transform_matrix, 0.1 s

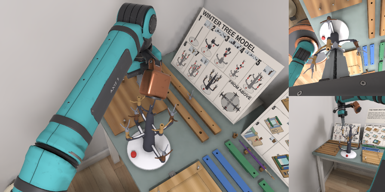R 504 -224 296, -15 -8 -99, 45 -89 0, 3. Base. Camera 16 -215 925, 58 -1 -81, -2 -100 0
matrix: 0.879 0.452 -0.150 0.504 0.446 -0.892 -0.078 -0.224 -0.169 0.002 -0.986 0.296; gripper: 0.003
base: 0.000 0.000 0.000

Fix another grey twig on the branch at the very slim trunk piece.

matrix: 0.881 0.448 -0.155 0.480 0.441 -0.894 -0.074 -0.212 -0.172 -0.003 -0.985 0.310; gripper: 0.000
